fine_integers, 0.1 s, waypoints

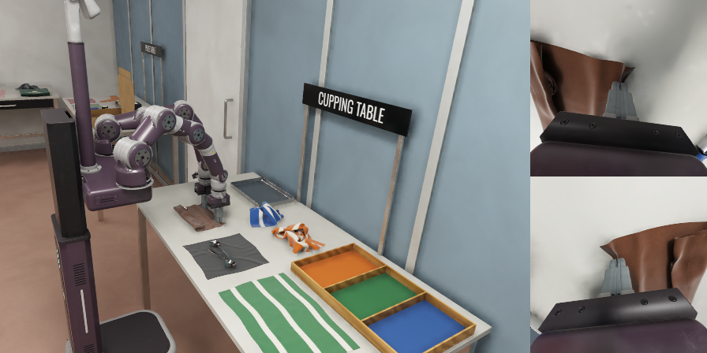R 466 -53 13, 1 0 -100, -100 1 -1, 2. L 473 108 13, 0 0 -100, 100 -1 0, 2. Base. Camera -288 -1559 885, 52 78 -36, 84 -53 6
46635,-5317,1319,-22077,22229,-43,164,47321,10775,1318,22283,22109,0,164,0,0,0

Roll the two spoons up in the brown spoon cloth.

46601,-5377,1140,-22122,22279,5,18,47310,10834,1129,22282,22183,108,0,0,0,0
